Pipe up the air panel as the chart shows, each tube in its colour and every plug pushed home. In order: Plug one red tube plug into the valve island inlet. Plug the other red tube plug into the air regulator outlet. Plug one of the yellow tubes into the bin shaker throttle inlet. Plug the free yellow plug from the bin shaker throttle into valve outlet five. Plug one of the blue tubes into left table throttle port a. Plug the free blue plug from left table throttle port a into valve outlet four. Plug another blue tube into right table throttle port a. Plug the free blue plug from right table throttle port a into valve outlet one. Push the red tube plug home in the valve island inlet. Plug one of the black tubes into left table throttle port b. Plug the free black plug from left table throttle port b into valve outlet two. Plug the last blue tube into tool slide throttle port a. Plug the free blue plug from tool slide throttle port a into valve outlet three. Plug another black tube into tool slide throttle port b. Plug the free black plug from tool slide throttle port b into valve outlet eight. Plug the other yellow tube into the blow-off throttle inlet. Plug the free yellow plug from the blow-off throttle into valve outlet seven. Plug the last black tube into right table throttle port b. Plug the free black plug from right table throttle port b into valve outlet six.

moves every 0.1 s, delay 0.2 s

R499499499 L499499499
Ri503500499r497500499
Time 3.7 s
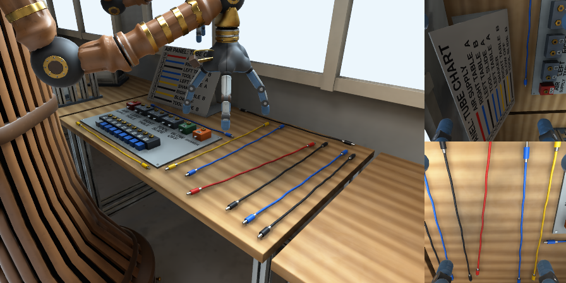C527 R512569446499600499504501600195t500390679i609500679m500609679r391500679e418532417 L492537588499600499495499400196t500610679i610500679m500390679r390500679e396505607

Ri513500494r487500494
Ri523500489r477500489
Ri526500486r474500486
Ri522500486r478500486
Ri516500488r484500488
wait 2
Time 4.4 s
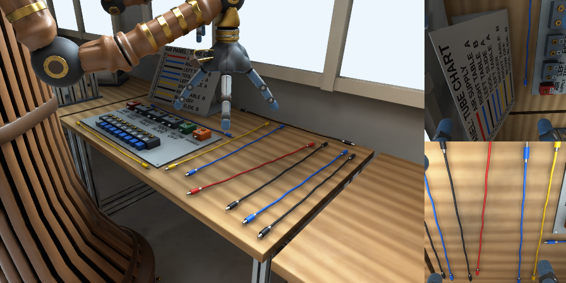C527 R512569446499600499504501600195t500390679i636500665m500609679r364500665e418532417 L492537588499600499495499400196t500610679i610500679m500390679r390500679e396505607

Ri504500496r496500496
Ri502500498r498500498
Ri488500510r512500510
Ri488500510r512500510
Ri488500509r512500509
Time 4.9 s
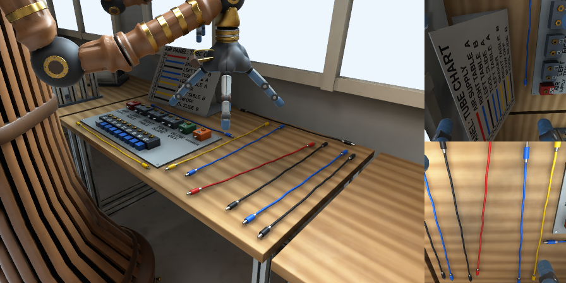C527 R512569446499600499504501600195t500390679i647500657m500609679r353500657e418532417 L492537588499600499495499400196t500610679i610500679m500390679r390500679e396505607

Ri488500509r512500509
Ri487500508r513500508
Ri487500508r513500508
Ri487500508r513500508
Ri487500507r513500507
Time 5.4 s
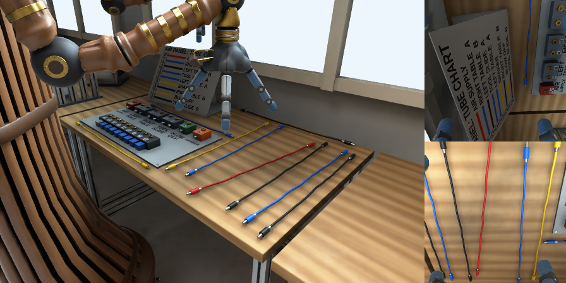C527 R512569446499600499504501600195t500390679i627500672m500609679r373500672e418532417 L492537588499600499495499400196t500610679i610500679m500390679r390500679e396505607

Ri486500506r514500506
Ri486500506r514500506
Ri486500505r514500505
Ri486500505r514500505
Ri485500504r515500504
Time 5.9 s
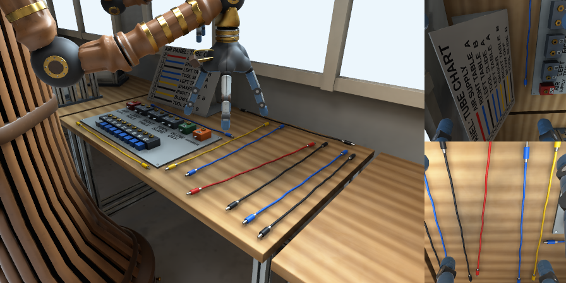C527 R512569446499600499504501600195t500390679i604500684m500609679r396500684e418532417 L492537588499600499495499400196t500610679i610500679m500390679r390500679e396505607

R498499498i485500504r515500504
Ri485500503r515500503
Ri485500502r515500502
Ri485500502r515500502
Ri485500501r515500501
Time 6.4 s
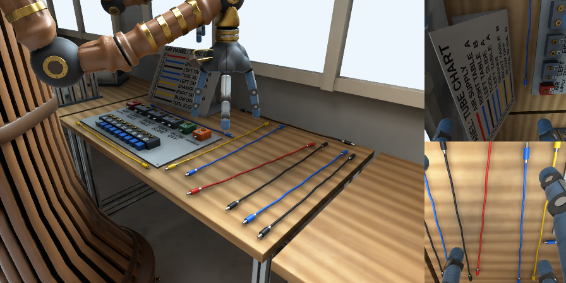C527 R512569446499600499504501600195t500390679i583500690m500609679r417500690e417532417 L492537588499600499495499400196t500610679i610500679m500390679r390500679e396505607

Ri485500501r515500501
Ri485500500r515500500
Ri485500500r515500500
Ri485500499r515500499
Ri485500498r515500498
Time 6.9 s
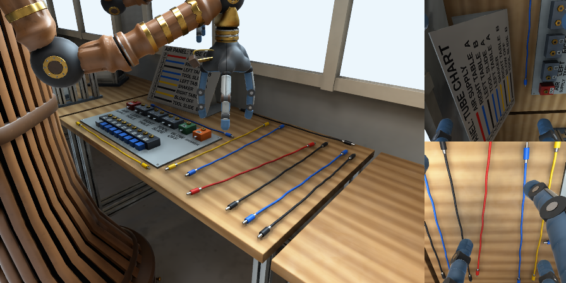C527 R512569446499600499504501600195t500390679i561500691m500609679r439500691e417532417 L492537588499600499495499400196t500610679i610500679m500390679r390500679e396505607

Ri485500498r515500498
Ri485500497r515500497
Ri486500497r514500497
Ri486500496r514500496
Ri486500496r514500496
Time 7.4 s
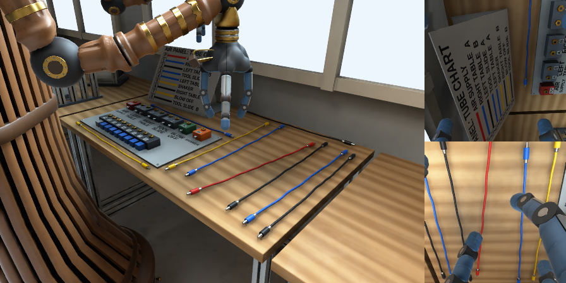C527 R512569446499600499504501600195t500390679i538500689m500609679r462500689e417532417 L492537588499600499495499400196t500610679i610500679m500390679r390500679e396505607

Ri486500495r514500495
Ri486500495r514500495
Ri487500494r513500494
Ri487500494r513500494
Ri487500493r513500493
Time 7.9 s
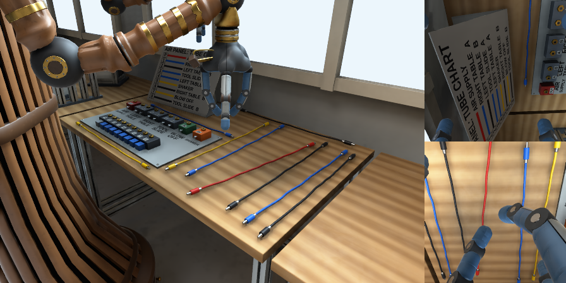C527 R512569446499600499504501600195t500390679i518500682m500609679r482500682e417532417 L492537588499600499495499400196t500610679i610500679m500390679r390500679e396505607

Ri487500493r513500493
Ri506500501r512500492
Ri506500501r512500492
Ri506500501r512500492
Ri506500501r512500492
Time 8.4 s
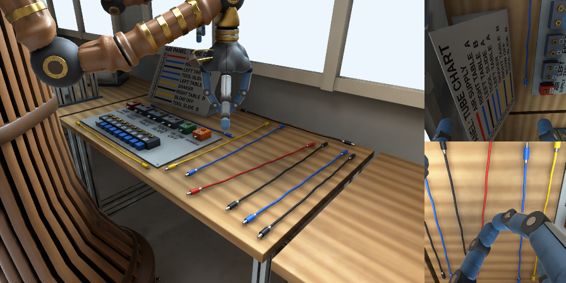C527 R512569446499600499504501600195t500390679i511500678m500609679r495500675e417532417 L492537588499600499495499400196t500610679i610500679m500390679r390500679e396505607

Ri506500500r511500491
Ri506500500r511500491
Ri506500500r511500491
Ri506500500r510500490
Ri506500500r509500491
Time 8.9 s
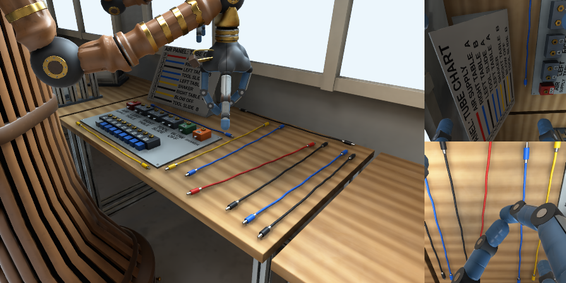C527 R512569446499600499504501600195t500390679i523500680m500609679r511500664e417532417 L492537588499600499495499400196t500610679i610500679m500390679r390500679e396505607

Ri506500500r506500493
Ri506500500r504500494
Ri506500499
Ri506500499r502500496
Rt500511502i494500500m500494501r502500496
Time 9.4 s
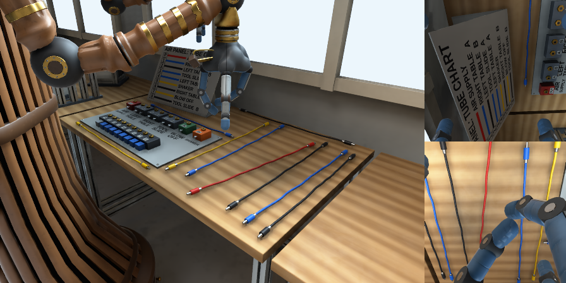C527 R512569446499600499504501600195t500390679i531500680m500609679r522500652e417532417 L492537588499600499495499400196t500610679i610500679m500390679r390500679e396505607

Rt500525506i487500495m500486504r502500496
Rt500525506i487500495m500486504r501500496
Rt500526504i487500494m500486504r501500496
Rt500526501i488500493m500486503r501500496
Rt500526500i488500493m500486503r501500496
